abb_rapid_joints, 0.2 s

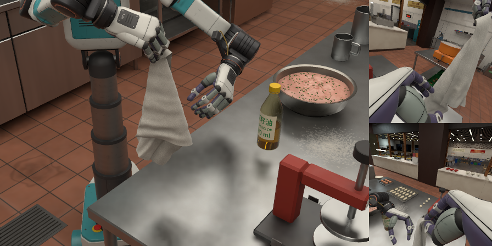R joints 93 -12 -28 27 80 -88 -14, 592 172 466, -43 37 -82, 50 86 13, 0, tips 16 46 119, 21 59 122, 4 57 122, -12 53 120, -28 56 107. L joints 11 51 4 108 85 -58 36, 514 272 265, 9 -82 -57, -99 -11 0, 39, tips 15 -20 122, 21 -74 123, 4 -75 123, -13 -75 120, -28 -77 107. Torso joints 508. Camera 1591 122 914, -83 10 -55, 11 99 1
T_ROB_R: MoveAbsJ [92.9,-12.1,-28.0,26.7,80.4,-87.8,-13.9], vmax, fine, tool0;
T_ROB_R: g_MoveTo 0.0;
T_ROB_R: Set_thumb [16.1,45.9,118.5];
T_ROB_R: Set_index [21.0,58.7,121.9];
T_ROB_R: Set_middle [4.1,57.0,122.0];
T_ROB_R: Set_ring [-12.5,53.4,119.7];
T_ROB_R: Set_little [-27.5,55.5,107.3];
T_ROB_L: MoveAbsJ [11.4,50.9,3.9,107.7,85.2,-58.0,36.3], vmax, fine, tool0;
T_ROB_L: g_MoveTo 39.0;
T_ROB_L: Set_thumb [15.3,-20.4,121.6];
T_ROB_L: Set_index [20.9,-74.1,123.1];
T_ROB_L: Set_middle [4.0,-74.7,122.9];
T_ROB_L: Set_ring [-12.9,-75.1,119.5];
T_ROB_L: Set_little [-28.0,-77.1,107.3];
Set_torso [508.4];

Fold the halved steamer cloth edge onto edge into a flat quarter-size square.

T_ROB_R: MoveAbsJ [88.7,-7.5,-34.9,41.0,81.2,-84.7,-2.7], vmax, fine, tool0;
T_ROB_R: Set_thumb [16.7,54.3,114.5];
T_ROB_R: Set_index [20.4,49.0,118.9];
T_ROB_R: Set_middle [4.3,54.5,121.0];
T_ROB_R: Set_ring [-12.5,53.4,119.8];
T_ROB_R: Set_little [-27.1,56.2,107.6];
T_ROB_L: MoveAbsJ [8.6,51.3,5.2,111.1,81.5,-56.0,41.2], vmax, fine, tool0;
T_ROB_L: g_MoveTo 38.8;
T_ROB_L: Set_thumb [15.3,-19.7,121.5];
T_ROB_L: Set_index [20.9,-73.9,123.0];
T_ROB_L: Set_middle [4.0,-73.6,122.4];
T_ROB_L: Set_ring [-12.9,-74.7,119.5];
T_ROB_L: Set_little [-27.9,-76.8,107.8];
Set_torso [504.3];
